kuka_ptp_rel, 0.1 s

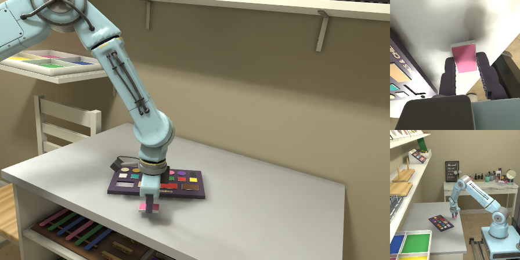R joints 36 52 -18 99 15 39 -19, 419 -397 39, 0 0 -100, -86 -51 0, 29. Torso joints 530. Camera -145 -758 478, 86 39 -34, 45 -89 10

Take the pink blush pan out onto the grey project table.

PTP_REL {A1 0.30, A2 0.91, A3 0.40, A4 -0.21, A5 0.49, A6 -0.85, A7 0.00}
GRIP(0.0)
